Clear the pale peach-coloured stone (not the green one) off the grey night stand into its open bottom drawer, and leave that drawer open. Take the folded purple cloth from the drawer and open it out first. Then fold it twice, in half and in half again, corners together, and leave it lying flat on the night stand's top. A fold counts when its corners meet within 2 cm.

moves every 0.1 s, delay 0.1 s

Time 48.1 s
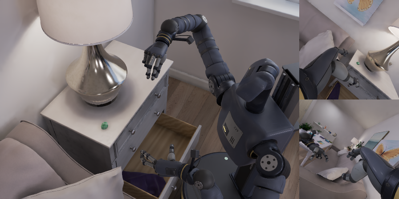C549 R506721466476578443470438428059t515510624i525584626m505582626r490541565l478540559e562732572 L510762408473534590596501528096t515512623i523394624m506394625r490460566l478461560e587797323

R504552508509500497500t500501501i499499499m501500499r500499501
R504552508509499497500
R503552508509499496500
R503553508509499496500
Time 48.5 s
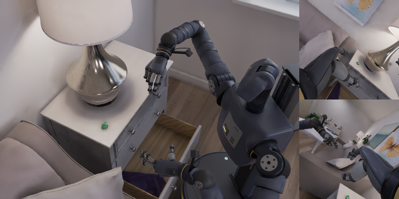C549 R508744470480586453467449420057t515510624i523582625m506582625r490540566l479540559e562743576 L510762408473534590596501528096t515512623i523394624m506394625r490460566l478461560e587797323

R504552508509499497500
R504552508509499497500
R504552508509499496500
R503553507509499496500
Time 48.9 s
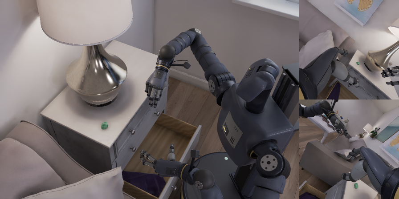C549 R510768474486593465466462414057t515511625i523583625m506582625r490540566l479540559e560757578 L510762408473534590596501528096t515512623i523394624m506394625r490460566l478461560e587797323

R503553507508499497500
R503552506507499498500
R502553505507499498500
R501553505507499498500
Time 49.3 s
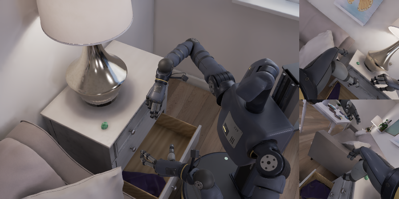C549 R511792478491597475466474410057t515511625i523583625m506582625r490540566l479540559e560773578 L510762408473534590596501528096t515512623i523394624m506394625r490460566l478461560e587797323

R501553504506499498500
R501553503505499499500e505509500
R500553502504499499500
R499553501503499499500
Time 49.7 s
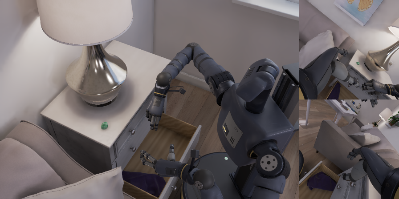C549 R512817480494598484467483407057t515511625i523583625m506582625r490540566l479540559e562780578 L510762408473534590596501528096t515512623i523394624m506394625r490460566l478461560e587797323

R499553501503498499500
R499553501503498500500
R499553501503499500500
R499554500503499499500 L500500500
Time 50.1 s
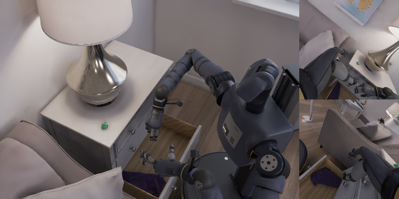C549 R512841480496599488469487406057t515511625i523583625m506582625r490540566l479540559e563789576 L510762408473534590596501528096t515512623i523394624m506394625r490460566l478461560e587797323

R499554500503498499500
R499553501
R499553501502499500500
R500554501503498500500
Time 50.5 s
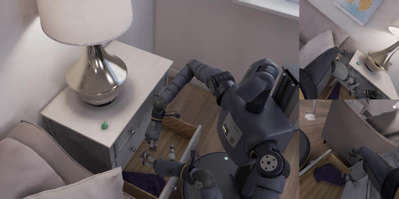C549 R511865481498600491471491405057t515511625i523583625m506582625r490540566l479540559e565804570 L510762408473534590596501528096t515512623i523394624m506394625r490460566l478461560e587797323

R499553501503498500500
R499553501503499500500e505528480
R499554501503499499500
R499553501503499499500
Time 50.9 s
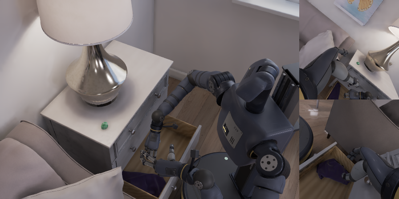C549 R511889481499600496474496404057t515511625i523583625m506582625r490540566l479540559e567816562 L510762408473534590596501528096t515512623i523394624m506394625r490460566l478461560e587797323

R499550500503499500500
R500542500502499500500
R499529500501499500500
R500517501501499500500
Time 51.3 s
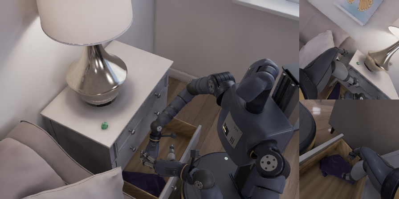C549 R511909481500600499476499403057t515511625i523583625m506582625r490540566l479540559e567826553 L510762408473534590596501528096t515512623i523394624m506394625r490460566l478461560e587797323

R500507501
hold
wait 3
R500500500
R500505500e501505499 L500505500e500505500
